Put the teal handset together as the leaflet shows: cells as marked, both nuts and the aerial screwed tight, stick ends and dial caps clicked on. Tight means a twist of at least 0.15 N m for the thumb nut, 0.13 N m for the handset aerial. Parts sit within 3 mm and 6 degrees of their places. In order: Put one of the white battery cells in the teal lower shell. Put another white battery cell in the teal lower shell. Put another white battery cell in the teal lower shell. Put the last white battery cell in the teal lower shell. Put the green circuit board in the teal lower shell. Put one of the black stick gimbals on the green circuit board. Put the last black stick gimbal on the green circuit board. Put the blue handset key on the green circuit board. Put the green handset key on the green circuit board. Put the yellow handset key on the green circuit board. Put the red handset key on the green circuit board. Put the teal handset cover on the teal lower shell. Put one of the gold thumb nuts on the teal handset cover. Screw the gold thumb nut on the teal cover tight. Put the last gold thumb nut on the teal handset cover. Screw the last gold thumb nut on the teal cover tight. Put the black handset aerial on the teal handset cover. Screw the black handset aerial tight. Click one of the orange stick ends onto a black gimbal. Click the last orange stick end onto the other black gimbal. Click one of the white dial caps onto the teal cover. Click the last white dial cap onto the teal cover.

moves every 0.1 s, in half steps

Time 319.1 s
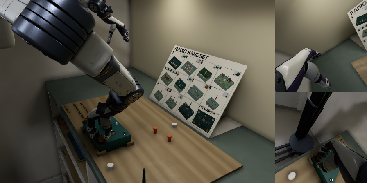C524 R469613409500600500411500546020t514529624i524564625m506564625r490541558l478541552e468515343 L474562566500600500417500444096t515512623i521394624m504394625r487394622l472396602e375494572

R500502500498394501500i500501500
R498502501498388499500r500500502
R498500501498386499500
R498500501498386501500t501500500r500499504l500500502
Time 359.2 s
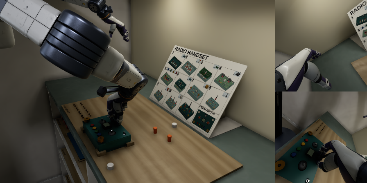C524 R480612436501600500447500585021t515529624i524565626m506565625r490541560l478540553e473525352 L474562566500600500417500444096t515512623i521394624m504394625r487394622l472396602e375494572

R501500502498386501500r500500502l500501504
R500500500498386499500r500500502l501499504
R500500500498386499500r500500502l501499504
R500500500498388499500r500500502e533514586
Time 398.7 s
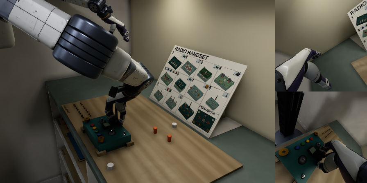C524 R480613436500600500426500567025t514527624i524567625m506567626r490540563l478540555e475526357 L474562566500600500417500444096t515512623i521394624m504394625r487394622l472396602e375494572

Rr500500502l501499504
Ri500499500r500500502
Rt500497500i500503500m500503499r500500502
R500498500r500500502l500500501
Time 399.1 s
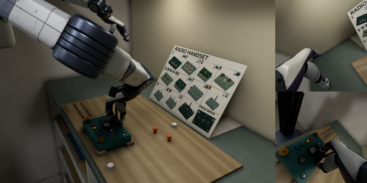C524 R480613436500600500426500567027t515526624i524568625m506568625r490540565l479539559e475526357 L475562566500600500417500444096t515512623i521394624m504394625r487394622l472396602e375494572

R500492500m500503500
R501478504500502500500
R509466510500508500500
R535460534502528499500
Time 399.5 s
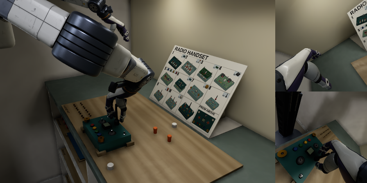C524 R481608438500600500428501570031t515524624i524570625m506570625r490540566l479539560e475524356 L474562566500600500417500444096t515512623i521394624m504394625r487394622l472396602e375494572

R563464555500550500500e513492515
R594478559500572500500e513494517
R609492542500586500500e510494512
R616508505502592499500e498494492
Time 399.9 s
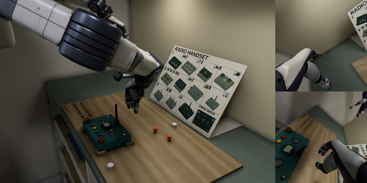C524 R496604447500600499461501592031t515524624i524570625m506570625r490540566l479539560e477523358 L474562566500600500417500444096t515512623i521394624m504394625r487394622l472396602e375494572

R612520470502590499500e490492480
R594538444501576498500e488496479
R570552441501558498500e490504486
R544552456499534498500
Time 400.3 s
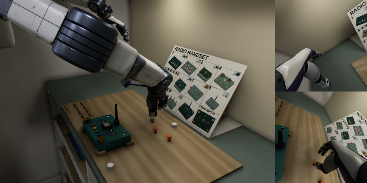C524 R514610440500600500511500599031t515524624i524570625m506570625r490540566l479539560e476523355 L474562565500600500417500444096t515512623i521394624m504394625r487394622l472396602e375494572

R521542478500516500500
R505524495
R501512498499502498500
hold
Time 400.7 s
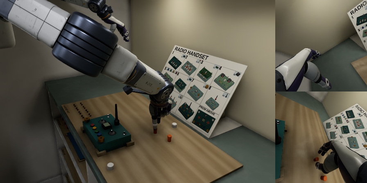C524 R517616437500600500518500598031t515524624i524570625m506570625r490540566l479539560e475525356 L475562566500600500417500444096t515512623i521394624m504394625r487394622l472396602e375494572

hold
hold
hold
R499516498t500505500i500495500m500495500
R499528498
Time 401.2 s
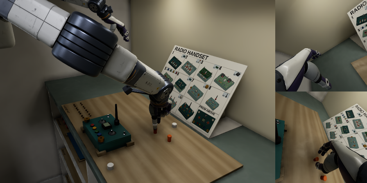C524 R517616437500600500518500598031t515524624i524570625m506570625r490540566l479539560e475525356 L475562566500600500417500444096t515512623i521394624m504394625r487394622l472396602e375494572

R498534499i500495500m500495500
R500524500t500504500i500495500m500495500
R499514498i500495500m500495500
Rt500503500i500495500m500495500
